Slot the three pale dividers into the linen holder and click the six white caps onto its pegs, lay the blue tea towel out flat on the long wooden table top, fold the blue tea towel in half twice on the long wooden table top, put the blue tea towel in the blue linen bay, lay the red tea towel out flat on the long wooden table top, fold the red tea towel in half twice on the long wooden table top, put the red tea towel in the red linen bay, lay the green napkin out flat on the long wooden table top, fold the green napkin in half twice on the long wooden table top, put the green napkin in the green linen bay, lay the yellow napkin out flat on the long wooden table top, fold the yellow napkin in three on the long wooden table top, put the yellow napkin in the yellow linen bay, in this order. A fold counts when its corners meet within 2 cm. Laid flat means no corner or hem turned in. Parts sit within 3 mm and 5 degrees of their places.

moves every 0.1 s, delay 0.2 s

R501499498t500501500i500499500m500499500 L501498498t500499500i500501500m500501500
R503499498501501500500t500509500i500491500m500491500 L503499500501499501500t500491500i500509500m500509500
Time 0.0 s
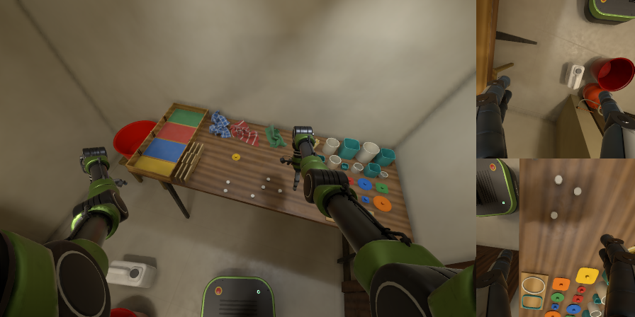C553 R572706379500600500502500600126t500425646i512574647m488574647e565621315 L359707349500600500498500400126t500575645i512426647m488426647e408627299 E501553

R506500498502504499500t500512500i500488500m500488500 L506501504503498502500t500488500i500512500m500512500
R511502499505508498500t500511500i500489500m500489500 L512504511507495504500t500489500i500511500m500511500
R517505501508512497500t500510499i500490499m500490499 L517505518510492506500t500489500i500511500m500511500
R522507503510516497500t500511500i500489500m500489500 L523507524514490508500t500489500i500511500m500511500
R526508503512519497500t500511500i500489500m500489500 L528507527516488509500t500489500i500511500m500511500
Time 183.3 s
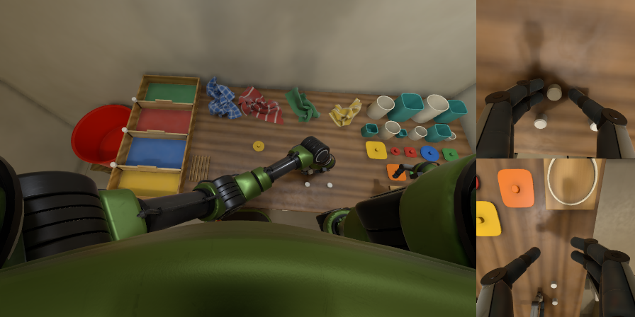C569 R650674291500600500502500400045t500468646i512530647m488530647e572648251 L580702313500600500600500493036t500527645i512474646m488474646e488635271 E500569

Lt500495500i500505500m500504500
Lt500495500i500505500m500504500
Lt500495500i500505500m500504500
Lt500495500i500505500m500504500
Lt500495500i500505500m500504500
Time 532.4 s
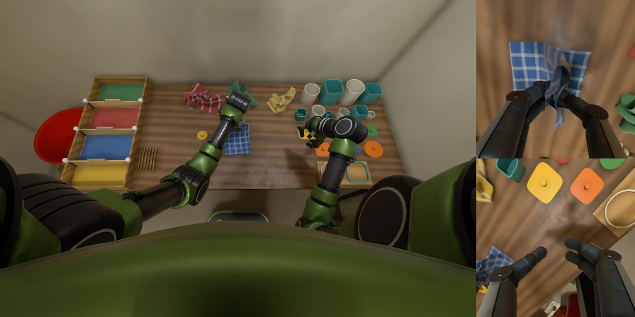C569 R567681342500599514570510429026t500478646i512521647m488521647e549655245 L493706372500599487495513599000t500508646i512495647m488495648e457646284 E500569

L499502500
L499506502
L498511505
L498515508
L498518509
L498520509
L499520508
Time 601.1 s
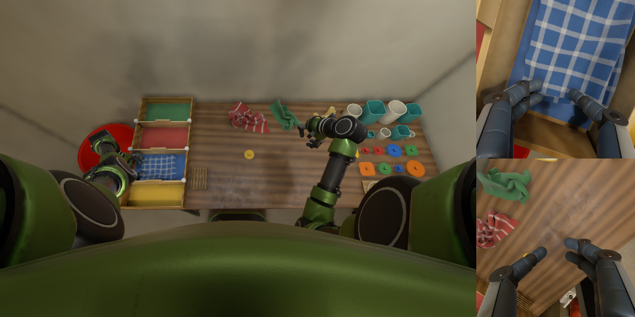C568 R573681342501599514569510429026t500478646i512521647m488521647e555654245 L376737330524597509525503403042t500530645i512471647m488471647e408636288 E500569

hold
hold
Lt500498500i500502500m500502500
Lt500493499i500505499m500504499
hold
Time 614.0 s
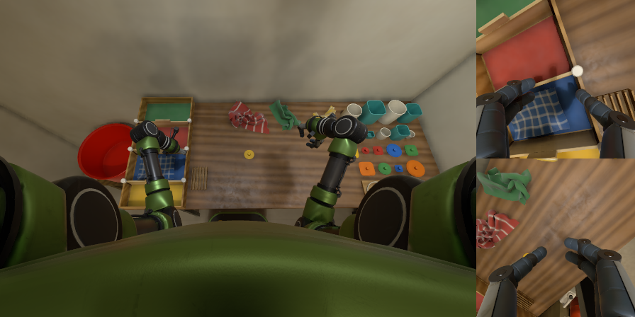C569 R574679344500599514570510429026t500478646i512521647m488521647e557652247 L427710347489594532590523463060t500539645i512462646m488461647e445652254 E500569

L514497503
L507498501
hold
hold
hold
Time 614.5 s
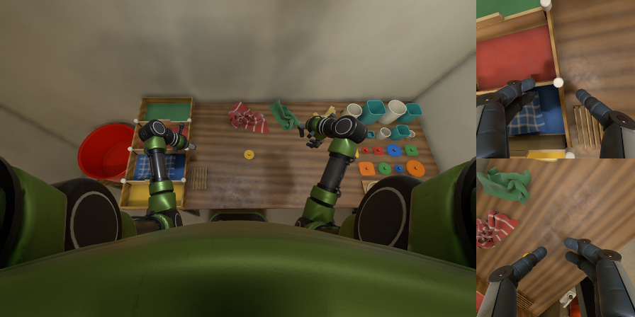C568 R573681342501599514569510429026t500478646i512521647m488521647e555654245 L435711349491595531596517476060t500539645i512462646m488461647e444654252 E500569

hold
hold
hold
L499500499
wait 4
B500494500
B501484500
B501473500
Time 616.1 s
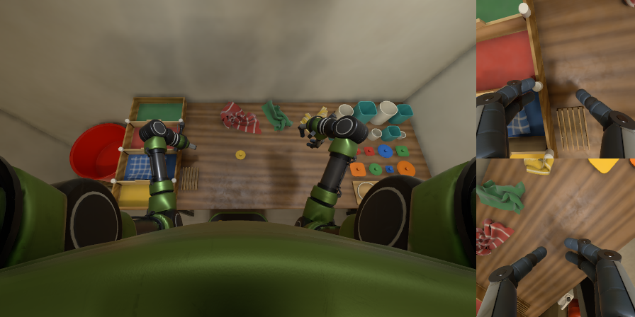C569 R574676340501599514569510428026t500478646i512521647m488521647e555649243 L436707349492595531596516475060t500539645i512462646m488461647e444649251 E500569

B503435500
B503436500
B502439500
B502444500
B502451500
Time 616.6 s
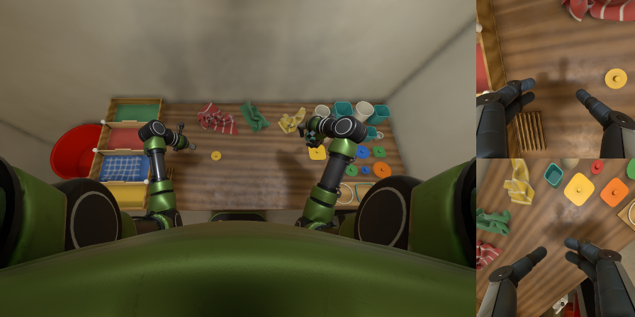C569 R577681341500599514570510429026t500478646i512521647m488521647e559654244 L439711348491595531596516477060t500539645i512462646m488461647e449654251 E500569

B502459501
B501469501
B501481500
B501492500
hold
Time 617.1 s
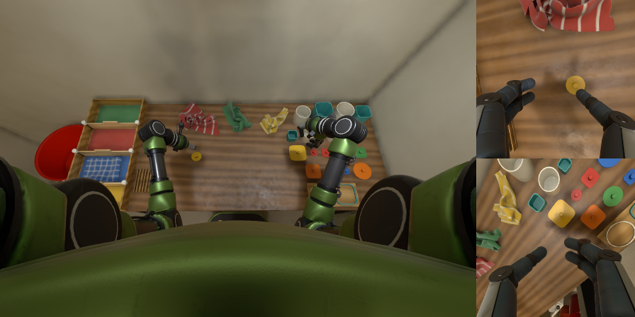C569 R570678342500599514570510429026t500478646i512521647m488521647e551651244 L432708348491595531596517477060t500539645i512462646m488461647e441651251 E500569

hold
hold
hold
hold
L505497503499502500500t500496500i500504500m500504500
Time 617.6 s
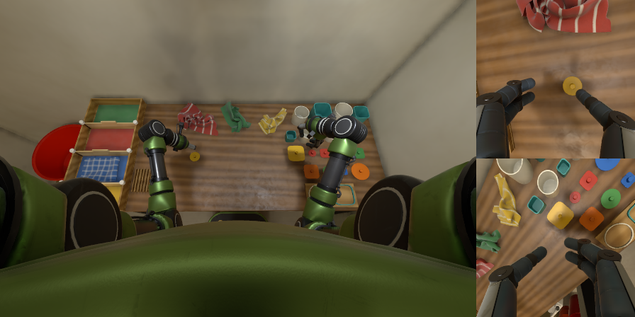C569 R574676341500599514571510430026t500478646i512521647m488521647e558650244 L435707345491595531596516478060t500539645i512462646m488461647e447650249 E500569

L509496509498504500500t500488500i500512500m500512500
L515493519495508500500m500512500
L522491527493512500500t500497500i500502500m500502500
L529488535491515500500t500498500i500502500m500502500
L534486539489518500500t500498500i500502500m500502500
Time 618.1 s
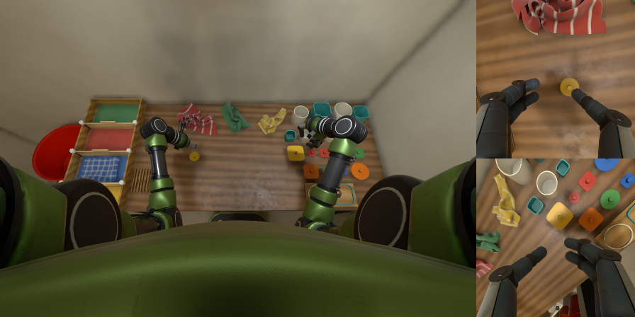C569 R573679345500599514570510429026t500478646i512521647m488521647e554652248 L437709354492595529595516473043t500530645i512470646m488470647e443652258 E500569

L537484541489519500500t500493499i500505499m500506499
L538483542489519500500t500499500i500501500m500501500
L538483542489519500500t500496499i500503499m500503499
L537483541489519500500t500501501i500500501m500500501
L535483539489519500500
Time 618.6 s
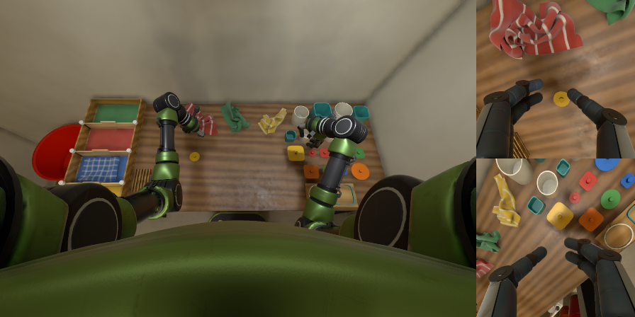C569 R573679344501599514570510429026t500478646i512521647m488521647e555652247 L450704368497598517586511450035t500526645i512474646m488474646e443647281 E500569

L533484536490517500500
L527487529491514500500t500501500
L520490521494510500500
L512493512
L506496505
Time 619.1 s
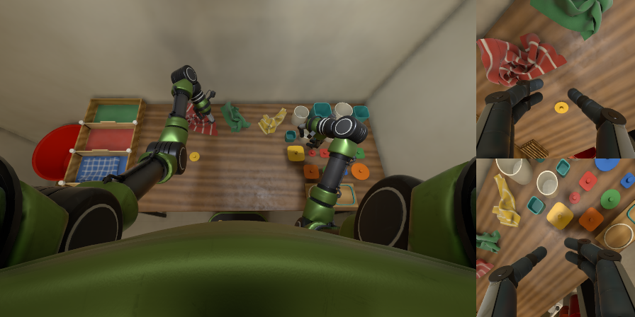C569 R573679344501599514570510429026t500478646i512521647m488521647e554652247 L463699383499600503572503430036t500527646i512474647m488474647e447633307 E500569

hold
L501499499500501499500
L500499499
hold
hold
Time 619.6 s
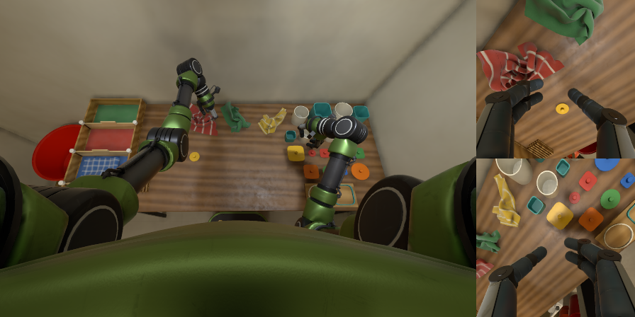C569 R573679344500599514570510429026t500478646i512521647m488521647e554652247 L466697386500600500568501427036t500527646i512474647m488474647e449628313 E500569

hold
R500503499e501504501 L500503498e500502502
R500509499e501510501 L500509498e500508502
R500518499e501518501 L500518498e500516502
R500526499e500524500 L499526499e500521503
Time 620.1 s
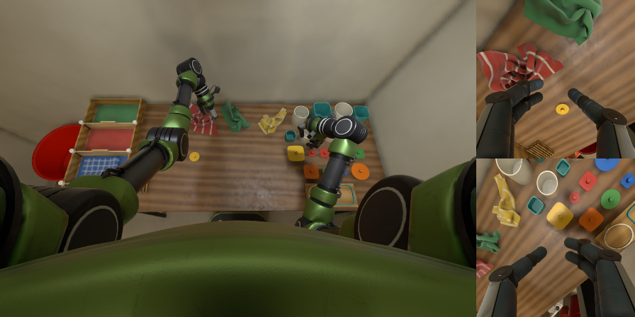C569 R573679344500599514570510429026t500478646i512521647m488521647e554652247 L466697386500600500568500426036t500527646i512474647m488474647e449628313 E500569

R500532499e500527500 L499531499e500524503
R499531499e500528500 L499531500e500525503
R499530499e500529500 L500530499e500526503
R499528499e500529501 L500528499e501527502
R500528499e501529501 L500528499e501527502
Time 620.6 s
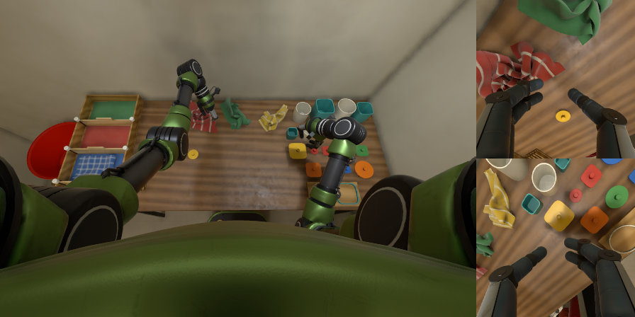C569 R573684338500599514571510430026t500478646i512521647m488521647e555654241 L465702379500600500569500427036t500527646i512474647m488474647e449629306 E500569

R500527499e501529502 L500527499e500527502
R500528499e501529501 L500528499e500527502
R500527499e501529502 L500527499e500527502
R500529499e500529501 L500528499e500527502
R500528499e501529501 L500528499e500527502
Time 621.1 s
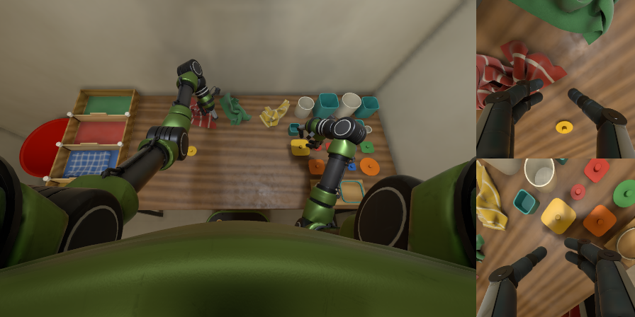C569 R572679342500599514570510429026t500478646i512521647m488521647e553649245 L465697384500600500568500427036t500527646i512474647m488474647e448625312 E500569

R500527499e501529501 L499527499e500528502
R500523499e501529503 L499524499e500529501
R500517499e501525503 L499517499e500524500
hold
hold
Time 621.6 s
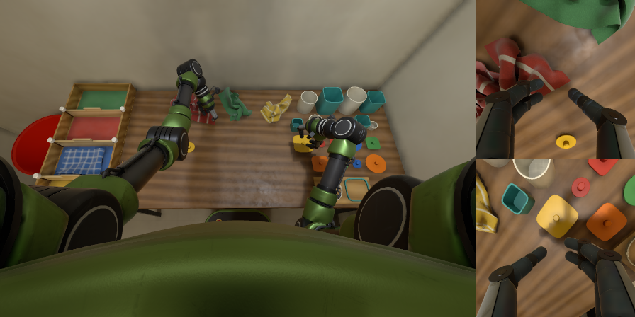C569 R570680342500599514570510429026t500478646i512521647m488521647e552651244 L462698383500600500568500427036t500527646i512474647m488474647e446627310 E500569

hold
L500500498
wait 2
L500502499
L499504500500500501500
L498508501
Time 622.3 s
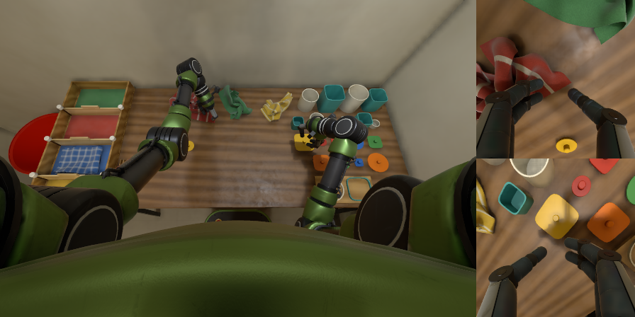C569 R576677340500599514571510430026t500478646i512521647m488521647e559650242 L468695380500600500569500428036t500527646i512474647m488474647e452626307 E500569

L498511502501500502500
L499514502
L499513501
L500511500501500501500
L500509499
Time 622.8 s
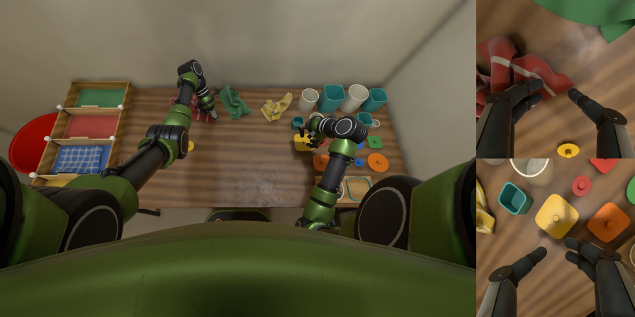C569 R576677340500599514571510430026t500478646i512521647m488521647e559650242 L468699380499600500569501428036t500527646i512474647m488474647e453625308 E500569

L500506499
L500505499
hold
Lm500500499
hold
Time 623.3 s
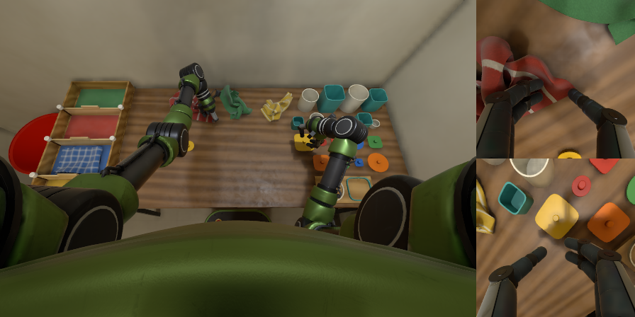C569 R576677340500599514571510430026t500478646i512521647m488521647e559650242 L468702381498600501569502428036t500527645i512474647m488474647e453623309 E500569

hold
hold
L499503499503500502500
L499503499505500504500
hold
hold
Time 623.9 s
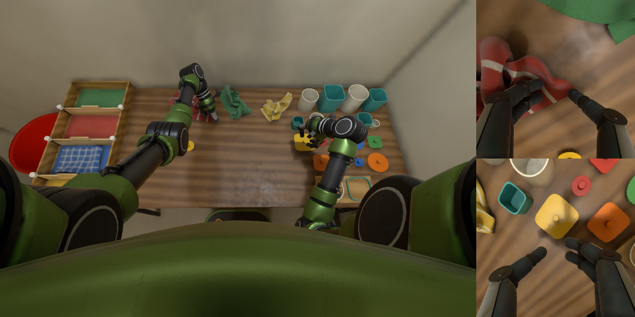C569 R576677340500599514571510430026t500478646i512521647m488521647e559650243 L468702381498600501569502428036t500527645i512474647m488474646e453623310 E500569

hold
Lt500501501
hold
hold
Lt500496501i500506500m500504501
hold
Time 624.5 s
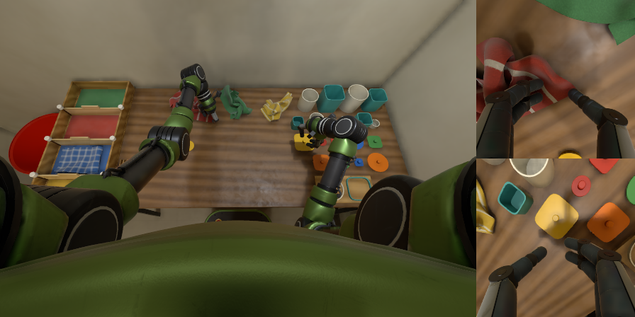C569 R570681342500599514570510429026t500478646i512521647m488521647e552654245 L462706385495600504568506427037t500527645i512474647m488474646e447630311 E500569

Lt500496500m500505500
Lt500495500i500506500m500506500
Lt500495500i500506500m500506500
L498504499500499500500i500506500m500506500
Lt500496501i500506500m500506500
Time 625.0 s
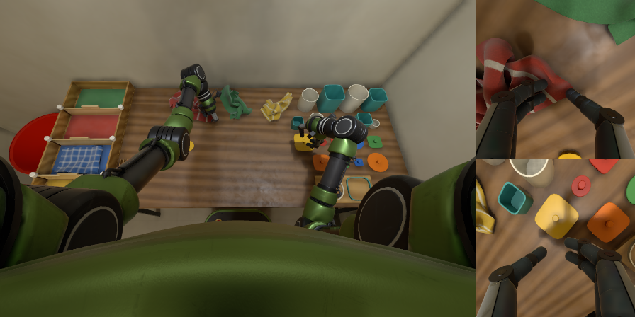C569 R570681342500599514570510429026t500478646i512521647m488521647e552654245 L462706385495600504568506427025t500522645i512481647m488480647e447630311 E500569

Lt500497501i500506500m500506500
Lt500497501i500506500m500506500
Lt500496501i500506500m500506500
L498503499500500500500t500496500i500506499m500506499
Lt500496500i500506499m500506499
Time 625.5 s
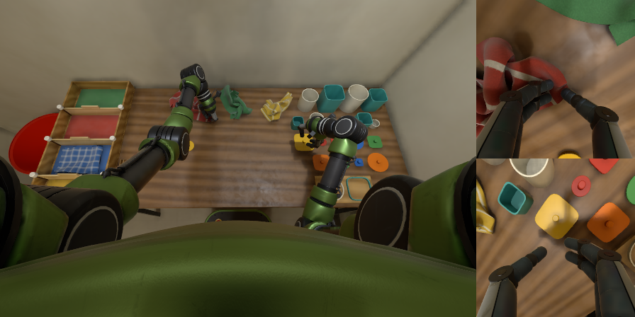C569 R576677340500599514571510430026t500478646i512521647m488521647e559650243 L468702381496600504569506428010t500516645i512489647m488488647e453625308 E500569

Lt500496501i500506500m500506500
Lt500497501i500505500m500505500
Lt500497501i500505500m500505500
Lt500496500m500505499
L499503498499500500500t500496501m500504500
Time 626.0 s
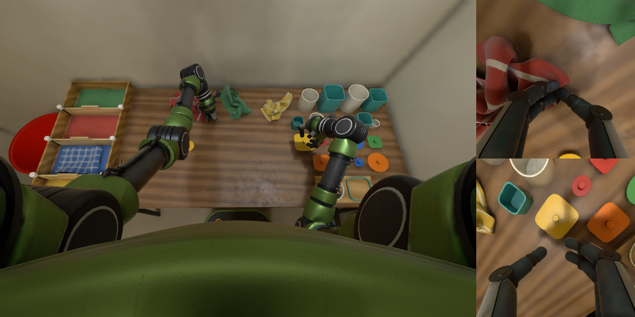C569 R576677340500599514571510430026t500478646i512521647m488521647e559650243 L468702381496600504569506428000t500510645i512496647m488496647e453625308 E500569

Lt500496500
Lt500495500
hold
Lt500496498i500505498m500505498
Lt500494497i500507497m500507497
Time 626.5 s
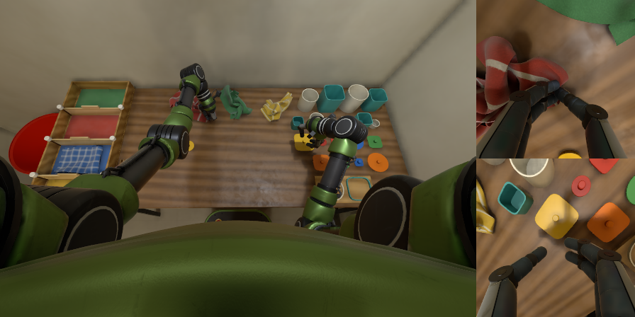C569 R576677340500599514571510430026t500478646i512521647m488521647e559650243 L468702381496600503569505428000t500506646i512497648m488498648e453625308 E500569

L498503499
L499501498
L499499498501500501500
L500495498
L500490498502500501500
L500486498502500501500
L499484498502500502500
L499484498502500502500
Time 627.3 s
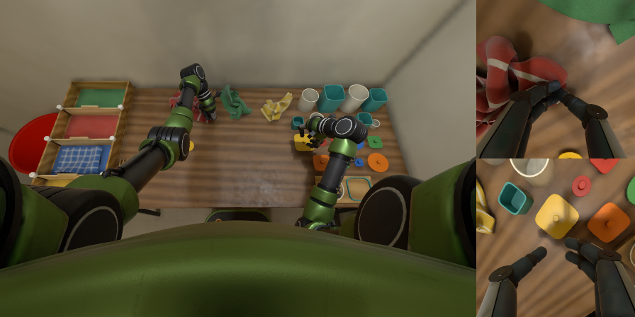C569 R576677340500599514571510430026t500478646i512521647m488521647e559650242 L468701381495600504569506428000t500506646i512498647m488499647e453626306 E500569

L500485498502500502500
L500488499
L500491499501500501500t500499500i500499499m500499499
Li500498499m500497499
hold
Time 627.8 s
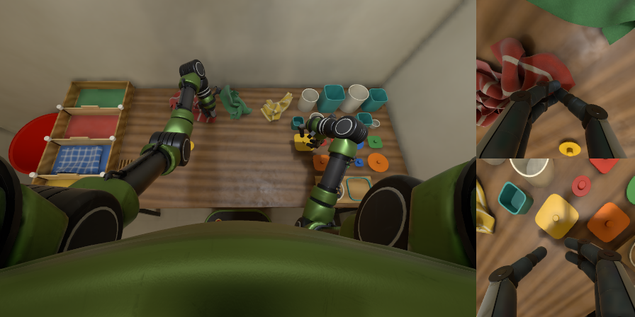C569 R576677340500599514571510430026t500478646i512521647m488521647e559650242 L468695381493600507569510428000t500506646i512498647m488499647e454628304 E500569

Lm500500499
Lt500497499i500502499m500502499
L500499499m500503499
hold
Lt500498499m500502499
hold
hold
hold
hold
hold
Lt500498499
hold
hold
Lm500503499
Li500503499
hold
Lm500502499
Li500502499
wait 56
L499499500500501500500
L499500501499503499500t500502500i500498500m500498500
L500502503498505498500t500516501i500485501m500485501
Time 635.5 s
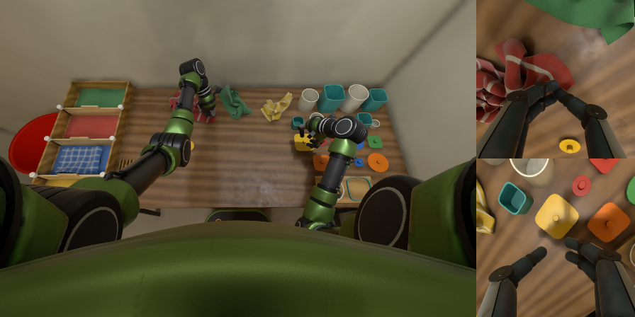C569 R576677340500599514571510430026t500478646i512521647m488521647e559650242 L468694381493599507569510428000t500505645i512496647m488496647e454629303 E500569

L500504504497506497500t500525501i500475501m500475501
L499507505497506498500t500523500i500480500m500480500
L497510504498505498500t500518499i500481499m500481499
L497513502i500489499m500489499
L497514501
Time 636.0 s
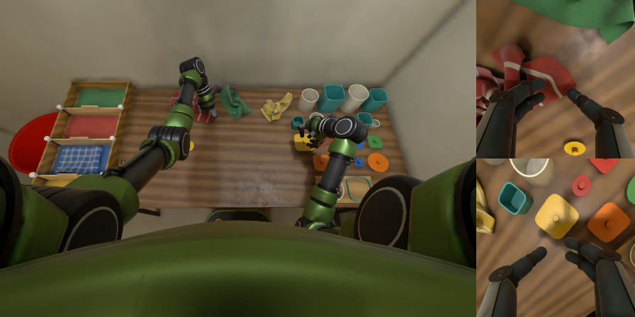C569 R576677340500599514571510430026t500478646i512521647m488521647e559650242 L468696382495600504564506424036t500528646i512475647m488475647e454625307 E500569

L498513500
L499510500
L499507500
L499504500
hold
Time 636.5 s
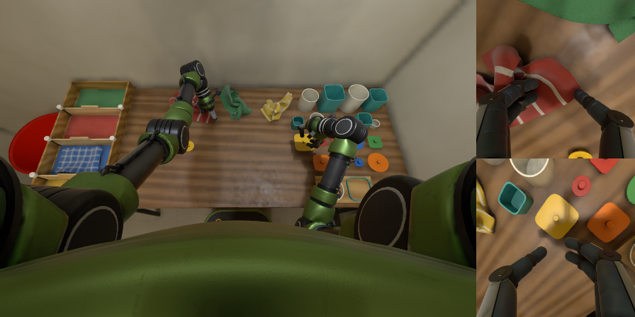C569 R576677340500599514571510430026t500478646i512521647m488521647e559650242 L467701383496600504563505422052t500535645i512466647m488466646e453622311 E500569

hold
hold
hold
L499501499498500499500
L499502499497500498500t500499500
hold
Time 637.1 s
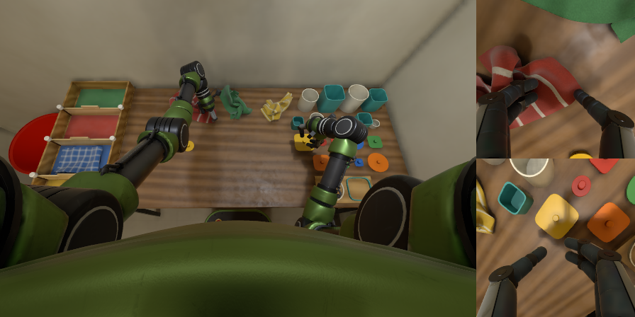C569 R576677340500599514571510430026t500478646i512521647m488521647e559650242 L467702383496600504563505422053t500536645i512466647m488466646e453621312 E500569

hold
Lt500499501
hold
hold
hold
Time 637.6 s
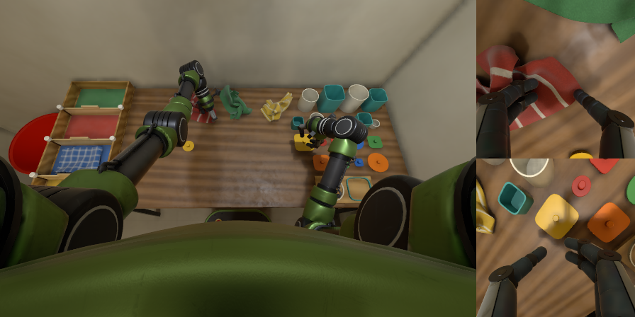C569 R576677340500599514571510430026t500478646i512521647m488521647e559650242 L466702384498600501563502422053t500536646i512466647m488466646e453618315 E500569

Lt500494500i500505500m500505500
hold
Li500505500m500505500
Lt500494500i500505500m500505500
Lt500494500i500505500m500505500
Lt500494500i500505500m500505500
Lt500494500i500505500m500505500
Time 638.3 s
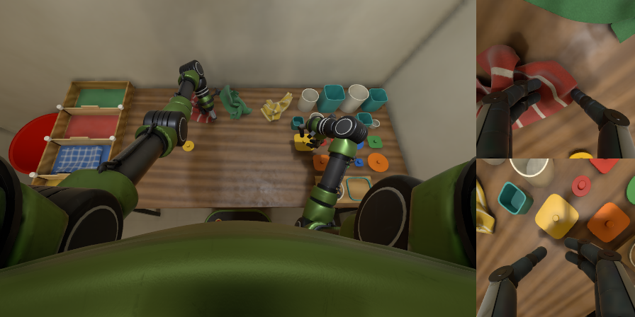C569 R576677340500599514571510430026t500478646i512521647m488521647e559650242 L466702384499600501563502422042t500530646i512471647m488471647e453617315 E500569

Lt500494500i500505500m500505500
Lt500494500i500505500m500505500
Lt500494500i500505500m500505500
Lt500495500i500505500m500505500
Lt500495500i500505500m500505500
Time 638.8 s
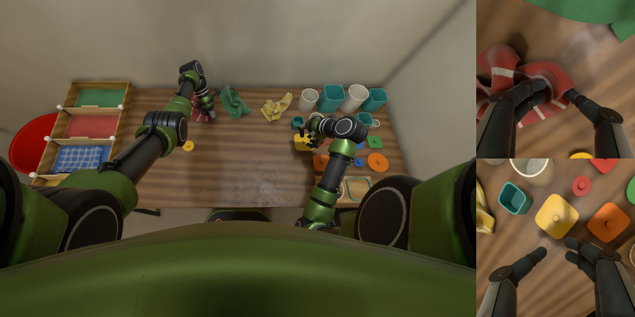C569 R576677340500599514571510430026t500478646i512521647m488521647e559650242 L466702384498600501563502422027t500522646i512478647m488478647e453617315 E500569

Lt500495500i500505500m500505500
Lt500495500i500505500m500505500
Lt500495500i500505500m500505500
Lt500495500i500505500m500505500
Lt500495500i500506500m500505500
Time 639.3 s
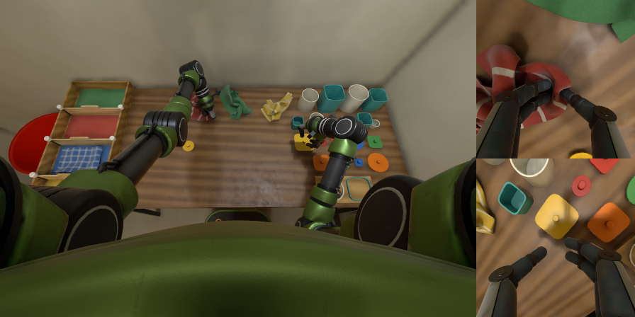C569 R576677340500599514571510430026t500478646i512521647m488521647e559650242 L466702384498600501563502422012t500514645i512485647m488485647e453618315 E500569

Lt500495500i500506500m500505500
Lt500495500i500506500m500505500
Lt500495500i500506500m500505500
Lt500495500i500506500m500506500
Lt500499499i500505499m500507499
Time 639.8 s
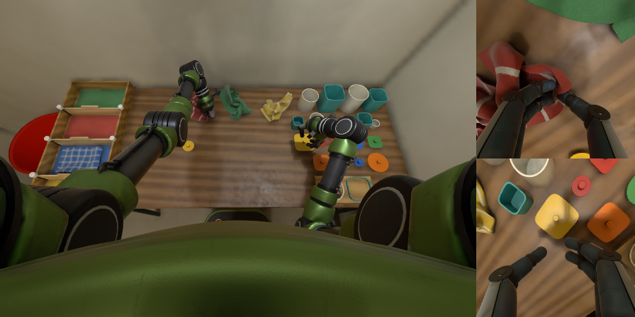C569 R576677340500599514571510430026t500478646i512521647m488521647e559650242 L466702384498600501563502422000t500508646i512492647m488492647e453618315 E500569

Lt500497498i500504498m500503498
Lt500492497i500507497m500506497
Lt500490497i500508497m500506497
hold
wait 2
L500501498
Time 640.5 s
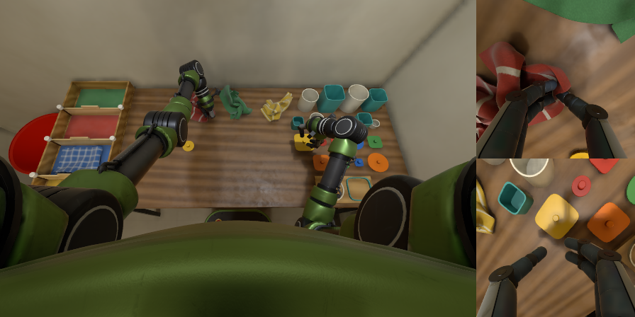C569 R576677340500599514571510430026t500478646i512521647m488521647e559650242 L466702384498600501563502422000t500507646i512493648m488493648e453618315 E500569

R499496499 L500498498e500494502
R499491499e500492501 L500493498e500489502
R499483499e500484501 L500485498e500481502
R500476499e501477501 L500476498e500475502
R500469499e501472502 L500468498e500472500
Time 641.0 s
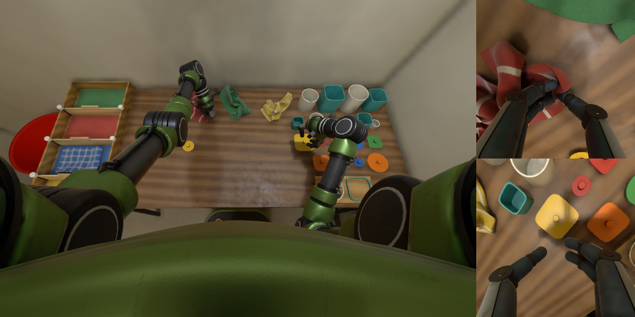C569 R576677340500599514571510430026t500478646i512521647m488521647e559650242 L466702384498600501563502422000t500507647i512494648m488493648e453617315 E500569

R500464499e501470503 L500464498e500472499
R500465499e501470503 L500465498e500471500
R500467499e501471502 L500467498e500469501
R500470499e501470501 L500469499e500468502
R500470499e501470501 L500469499e500468502
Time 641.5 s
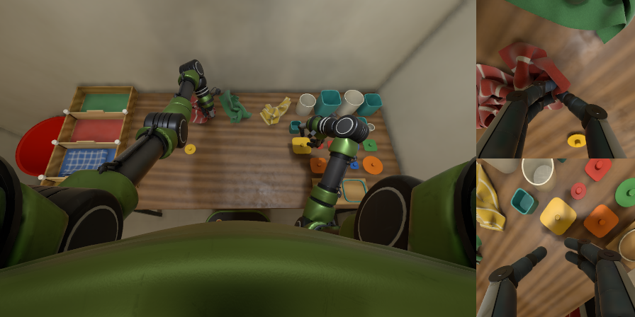C569 R571680343500599514570510429026t500478646i512521647m488521647e553655247 L463706390498600501561502421000t500507647i512494648m488493648e448623320 E500569

R500470499e501471501 L500469499e500468502
R499469499e501471502 L500468498e500469502
R499469499e501471502 L500469498e500468502
R499470499e501471501 L500469498e500468502
R500471499e500471501 L500471498e500467503
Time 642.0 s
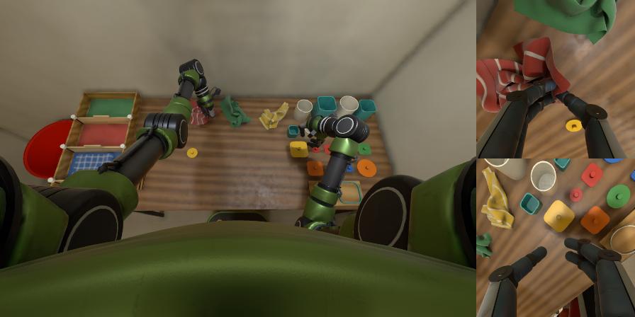C569 R575675341501599514569510428026t500478646i512521647m488521647e555650245 L466701388498600501560502420000t500507647i512494648m488493648e451619319 E500569

R500471499e500471501 L499470499e500467503
R500470499e501471501 L499470499e500468503
R500471499e501471501 L499470499e500468503
R500471499e500471501 L500471498e500468503
R500475499e500471500 L500474498e500466504
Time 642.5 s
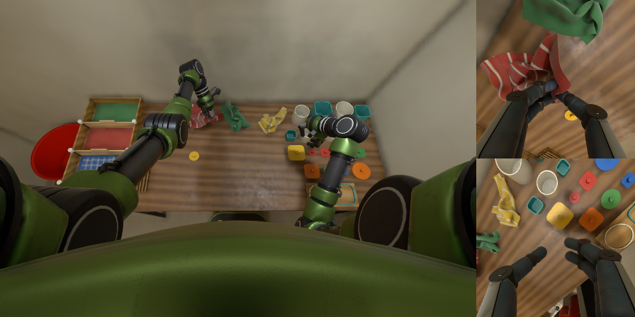C568 R571678344500599514570510429026t500478646i512521647m488521647e552653248 L462703390498600501561502421000t500507647i512494648m488493648e447621321 E500569

R500480499e500474499 L500479498e500467506
hold
L500493498
R499497498
hold
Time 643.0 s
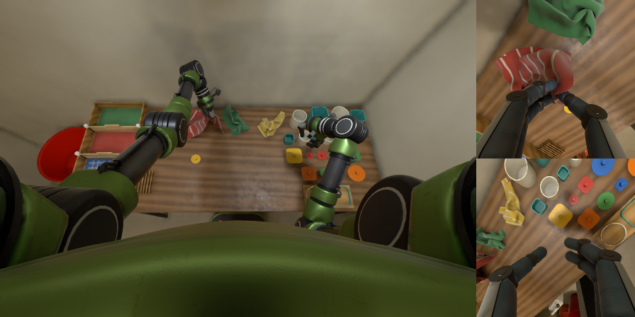C570 R569685340500599514570510430026t500478646i512521647m488521647e552658243 L460710385498600501562502422000t500507647i512494648m488493648e446626316 E500569

hold
hold
R500499499
hold
hold
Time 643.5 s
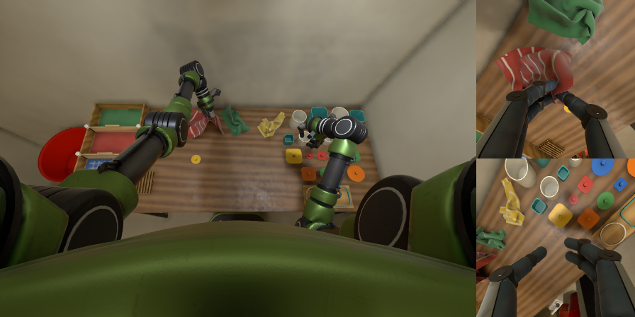C570 R569686340500599514570510430026t500478646i512521647m488521647e552659242 L460711385498600501562502422000t500507647i512494648m488493648e446627316 E500569

hold
hold
hold
hold
hold
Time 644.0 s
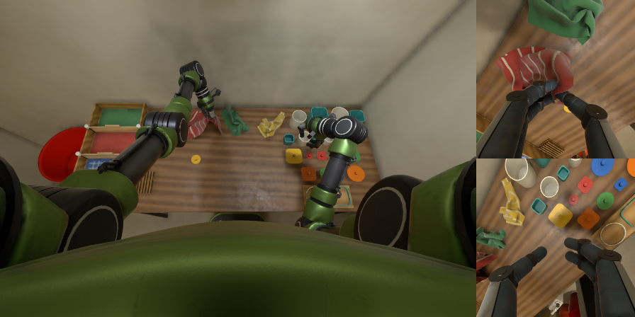C569 R575681341500599514570510429026t500478646i512521647m488521647e556654243 L466706386498600501561502421000t500507647i512494648m488493648e451621317 E500569

hold
hold
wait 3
R499499499502498500500 L500496498502500500500
R498499499504495500500 L500492497504501500500
R496499499507490499500 L500486496508502500500
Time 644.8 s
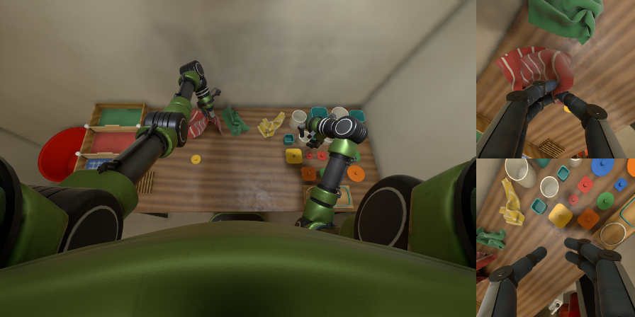C569 R575681341500599514570510429026t500478646i512521647m488521647e556654243 L466706386498600501561502421000t500507647i512494648m488493648e451621317 E500569

R494499498510485499500 L500480495511502500500
R493499498512481499500 L500475494514503500500
R493499498513479499500 L501473493515503500500
R493500498514478499500 L501472493516503500500
R493500499514478499500 L501472493517503500500
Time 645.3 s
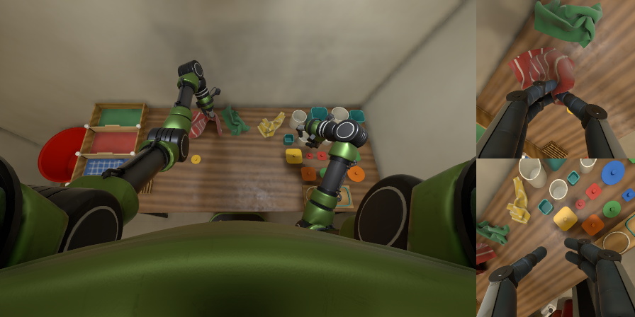C569 R573681341499597523579515440026t500478646i512521647m488521647e555654241 L466701386498599511560510421000t500507647i512494648m488493648e451631307 E500569

R493500499514478499500 L501472493517503501500
R492500500515478499500 L501472493517504501500
R492500499515477499500 L501472493517504501500
R492500499515478499500 L501471493517504500500
R490502498515478499500 L503469492517504500500
